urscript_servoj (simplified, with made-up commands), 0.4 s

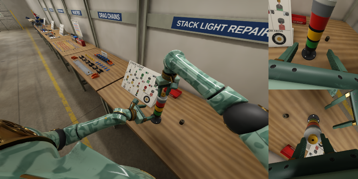R joints 77 -3 -66 61 112 -130 -111, 509 22 289, 0 -1 -100, -58 81 -1, 41. L joints 9 34 -40 117 27 -39 26, 437 80 170, 70 -57 -43, -63 -78 1, 83. Torso joints 508. Base. Camera 99 33 671, 67 29 -68, 40 -92 0
right: servoj([1.3498, -0.0469, -1.1597, 1.0603, 1.9557, -2.2750, -1.9368])
right: rq_move(160)
left: servoj([0.1501, 0.5955, -0.7022, 2.0411, 0.4700, -0.6885, 0.4479])
left: rq_move(62)
set_torso([0.508])
set_base([0.000, 0.000, 0.0000])

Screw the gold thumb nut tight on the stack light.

right: servoj([1.2916, -0.0697, -1.0543, 1.0729, 1.9073, -2.3752, -2.7020])
left: servoj([0.1500, 0.5960, -0.7021, 2.0409, 0.4702, -0.6873, 0.4476])
set_base([0.000, 0.000, 0.0003])
